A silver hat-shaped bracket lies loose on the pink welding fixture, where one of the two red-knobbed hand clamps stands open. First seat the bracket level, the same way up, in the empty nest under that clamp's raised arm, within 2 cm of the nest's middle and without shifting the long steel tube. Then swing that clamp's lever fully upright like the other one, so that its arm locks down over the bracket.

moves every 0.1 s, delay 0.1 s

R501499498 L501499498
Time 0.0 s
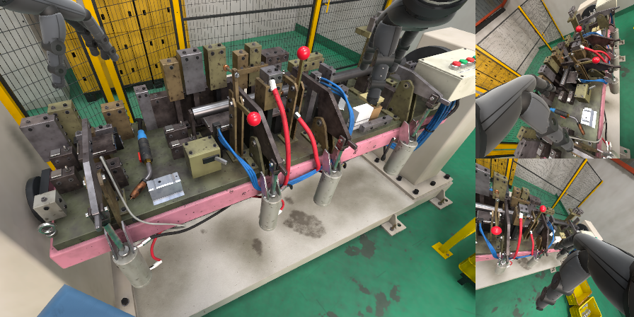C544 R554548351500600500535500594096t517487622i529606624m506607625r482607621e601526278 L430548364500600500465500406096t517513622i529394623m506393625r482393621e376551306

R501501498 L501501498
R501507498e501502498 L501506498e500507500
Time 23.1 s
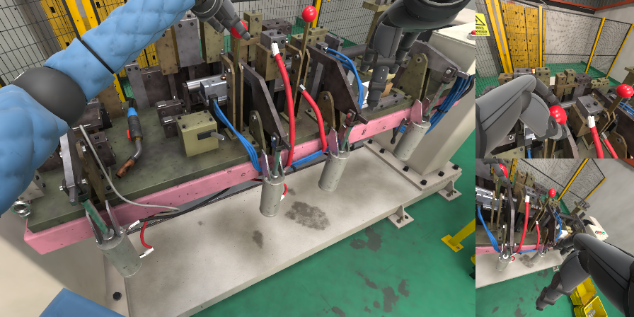C544 R553548350500600500535500594096t517487622i529606624m506607625r482607621e601518275 L498551426560574532540507409031t517496623i524449624m506448624r487460567e428548336

L484503520t504450488i499518491m500513491
L481503522m500511493r500500497
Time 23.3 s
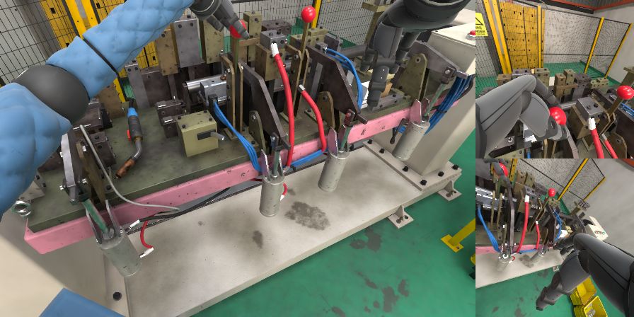C544 R553547350500600500535500594096t517487622i529606623m506607625r482607621e601518276 L497550429560574531539507408029t517497623i524452623m506451622r487460564e429547338

L482504521i499515492r500500497e502492501
L483504517r500500497e500494501
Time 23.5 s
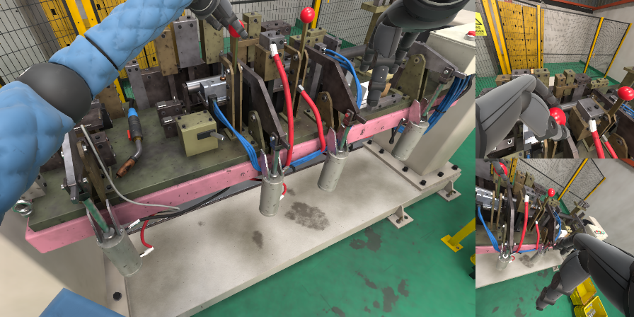C544 R553548351500600500535500594096t517487622i529606624m506607625r482607621e600518277 L496550432560574532540507409027t519493623i524450624m506449622r487460563e429546338

Lr500500497
hold
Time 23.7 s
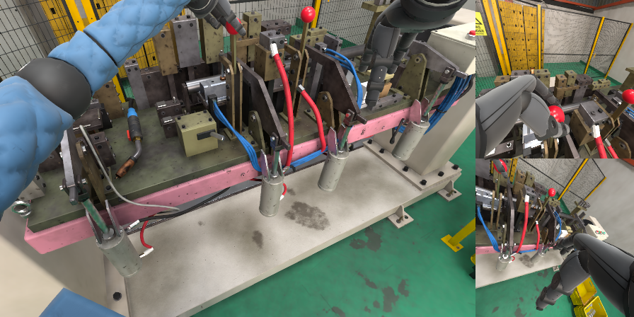C544 R553548351500600500535500594096t517487622i529606623m506607625r482607621e600518276 L496551432560574532540507408025t519492623i524452623m506450622r487460561e429546337

L487502506t501465494i499512494m500509495
L490502501t500488499i500505498m500503498r500500501
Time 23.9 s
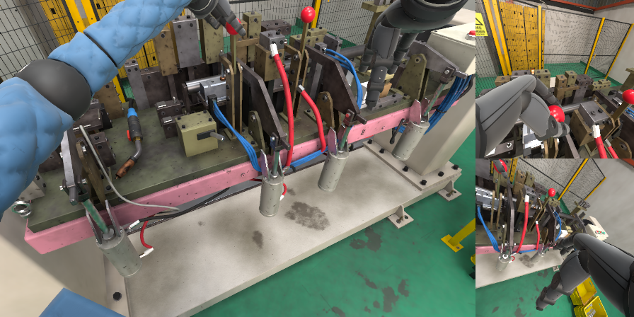C544 R553548350500600500535500594096t517487622i529606623m506607625r482607621e600518276 L496551432560574532540507409024t519492623i524451623m506450622r487460559e429546337

L494502495t500501500i500500499m500500499
L498502489t500502500i500500499m500500499
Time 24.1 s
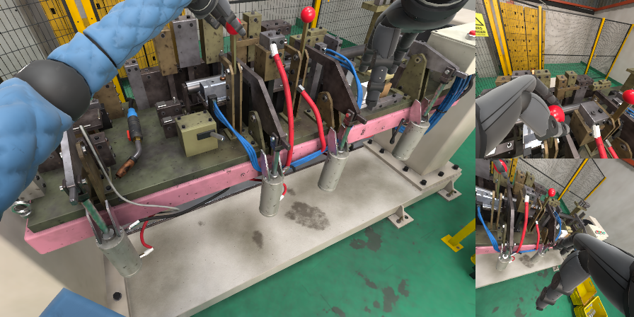C544 R553548350500600500535500594096t517487622i529606623m506607625r482607621e601518275 L496551431559573533541508409026t520492623i524450624m506449623r487460560e428546336

L500501484t499503500i500500499m500500499
L496492482t499503500i500501499m500499500
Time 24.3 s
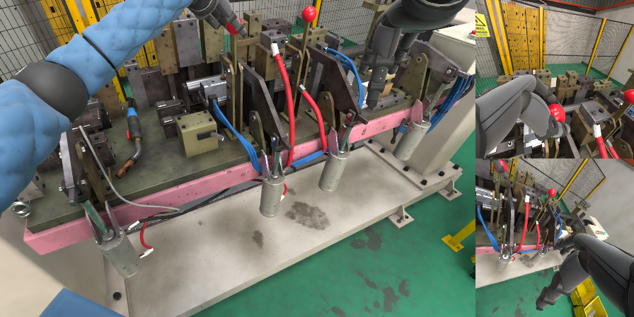C544 R553548349500600499535501594096t517487622i529606623m506607625r482607621e602518274 L496552428559574533542507409031t520493623i524445625m506447623r487460560e427547335

R500497495 L490483483t500504500i500503498m500498499
L485474481t499504500i501493498m500486499r500500503
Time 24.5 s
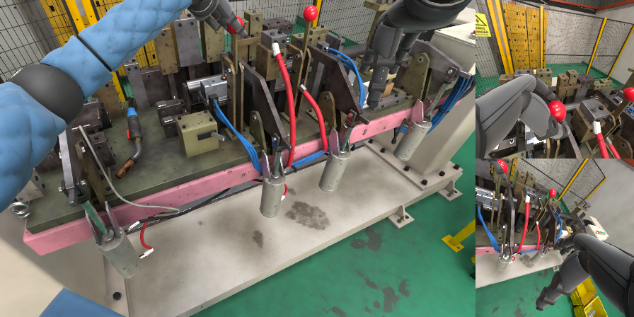C545 R553548349500600500535501594096t517487622i529606623m506607625r482607621e602518273 L495551426559574533542507409040t519495623i525436627m506442625r487460560e424547334

L483468478t498498500i501489497m500483498r500500505
L483469477t498500500i502482497m500479499
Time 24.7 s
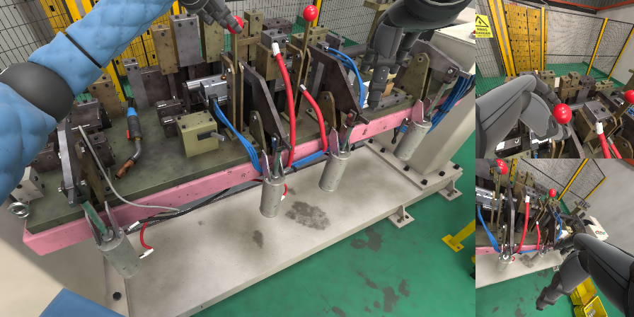C544 R552548349500600500535500594096t517487622i529606623m506607625r482607621e602518274 L491544422559574533541508409046t519498623i525435625m506435624r487460562e421545334

L483469478t499501501i501487500m500488501r500500503
L484470477t499507500i501489500m500489501e484485496
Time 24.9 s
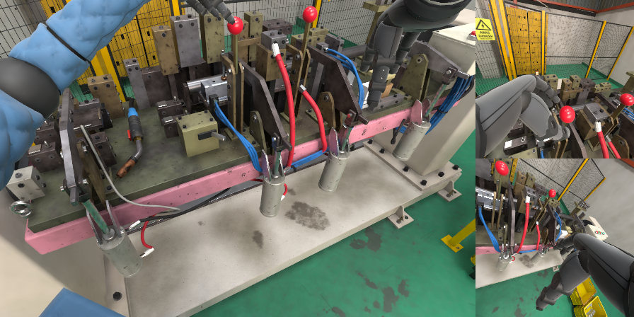C544 R553548349500600500535500594096t517487622i529606623m506607625r482607621e602518275 L487537419559574533541508409058t517497623i526423623m506422623r487460565e417543334

R501500500 L485470477t500506500i501493501r500500501e486486496
L488476480t500510500i501490501m500490501
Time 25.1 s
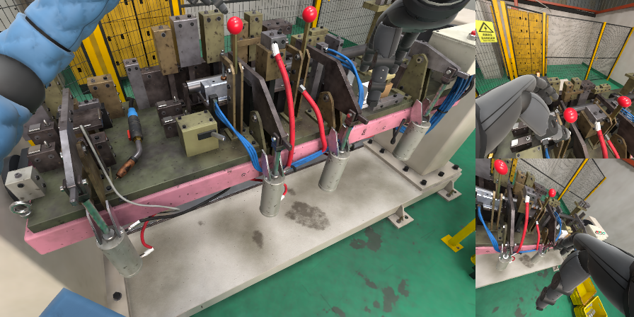C544 R553548350500600500535500594096t517487622i529606623m506607625r482607621e602518274 L483531414559574533542508409067t517501624i527417624m506417624r487460566e413540332

L492484485t500511498i501487500m500487500
L497490492t500508498i501489500m500487500
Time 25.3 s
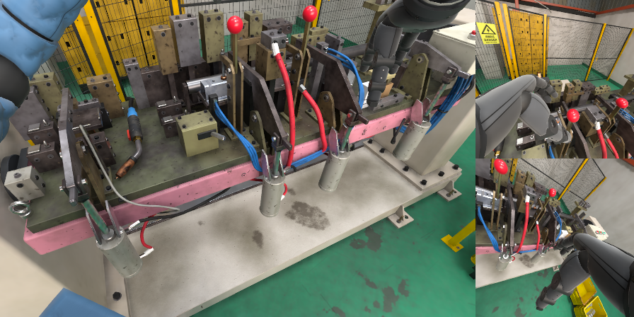C544 R553548350500600500535500594096t517487622i529606623m506607625r482607621e602518275 L481526410559574533541508409080t517507624i527411625m506411625r487460566e411538332

Li501492500
hold
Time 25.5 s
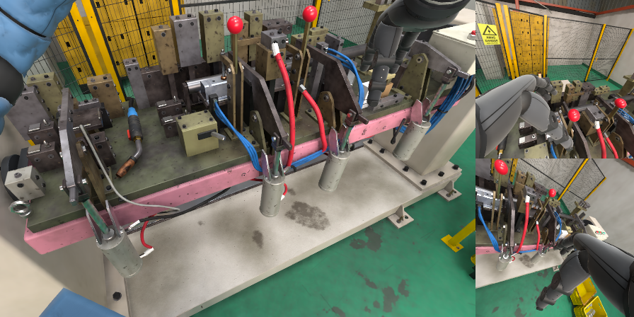C544 R553548350500600500535500594096t517487622i529606623m506607625r482607621e602518275 L480524409559574533541508409093t517512622i528403625m506402624r487460566e411538332

Lt500500501
Lt500499500
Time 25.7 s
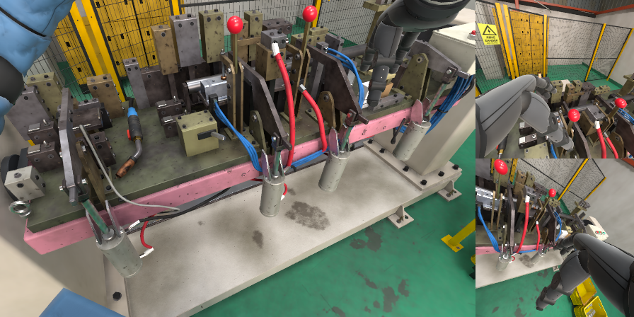C544 R553548350500600500535500594096t517487622i529606623m506607625r482607621e602518274 L480525409559574533541508409095t517512622i528400625m506400624r487460566e411538332

Lt500497501
Lt500496502
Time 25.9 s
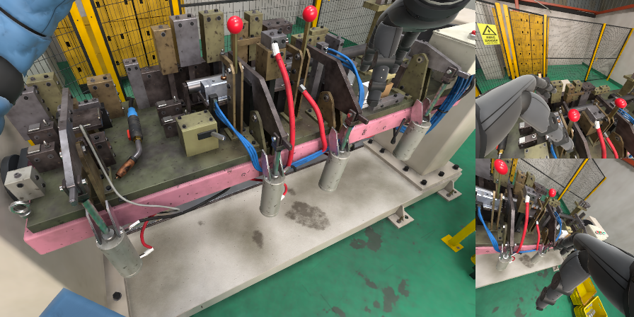C544 R553548349500600500535500594096t517487622i529606623m506607625r482607621e602518274 L480525409559574533541508409095t517512622i528400625m506400624r487460566e411538332

L501499498t500496501
Lt500497501
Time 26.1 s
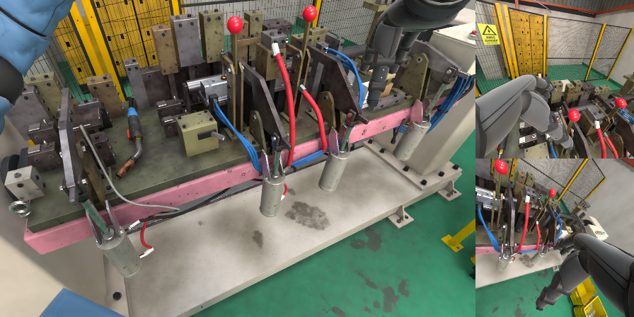C544 R553548349500600500535500594096t517487622i529606623m506607625r482607621e602518274 L480525409559574533541508409093t517509623i528400625m506400624r487460566e411538332

hold
hold
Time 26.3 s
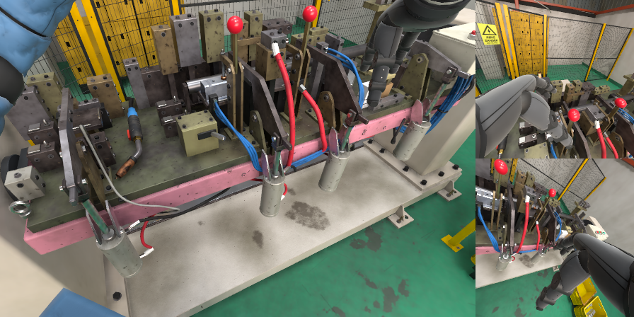C544 R553548349500600500535500594096t517487622i529606623m506607625r482607621e602518274 L480525409559574533541508409090t517507624i528400625m506400624r487460566e411538332

hold
hold
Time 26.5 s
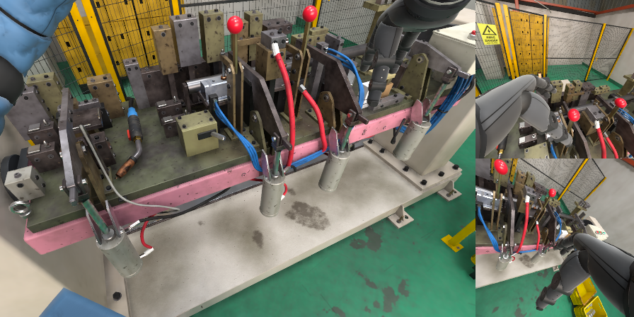C544 R553548349500600500535500594096t517487622i529606623m506607625r482607621e602518274 L480525409559574533541508409090t517507624i528400625m506400624r487460566e411538332

hold
hold
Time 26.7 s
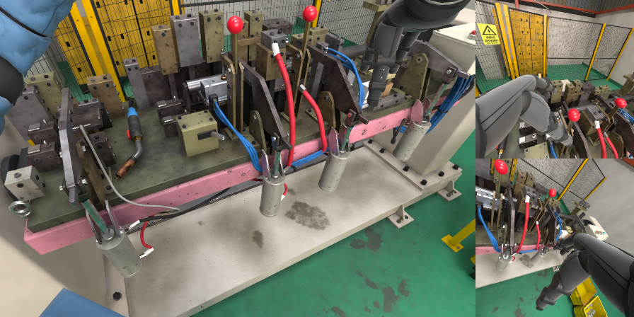C544 R553548349500600500535500594096t517487622i529606623m506607625r482607621e602518274 L480525409559574533541508409090t517507624i528400625m506400624r487460566e411538332

hold
hold
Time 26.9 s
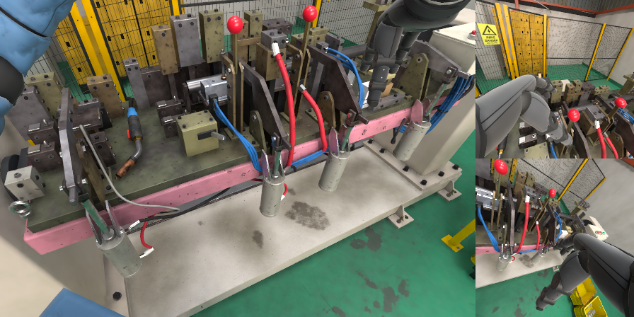C544 R553548349500600500535500594096t517487622i529606623m506607625r482607621e602518274 L480525409559574533541508409090t517507624i528400625m506400624r487460566e411538332

hold
hold
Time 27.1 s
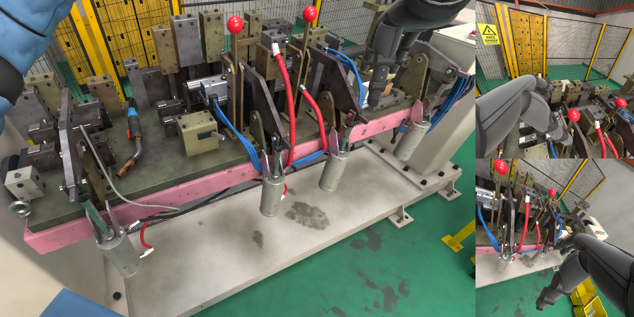C544 R553548349500600500535500594096t517487622i529606623m506607625r482607621e602518274 L480525409559574533541508409090t517507624i528400625m506400624r487460566e411538332

done
